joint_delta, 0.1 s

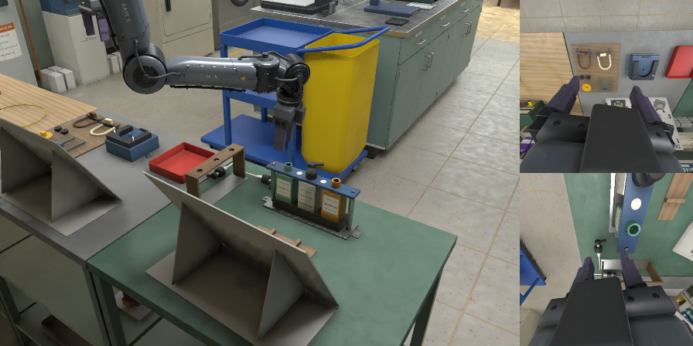R joints 3 -4 29 87 -5 -92 42, 400 -378 182, -3 12 -99, -92 -40 -2, 50. L joints -1 80 -22 131 -79 -22 131, 264 381 358, 0 0 -100, 0 -100 0, 94. Torso joints 779. Base. Camera -417 -1161 782, 58 62 -53, 73 -69 -1

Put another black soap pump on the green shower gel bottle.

R505495515479391515348500 L499501500500501500500500 B500500500
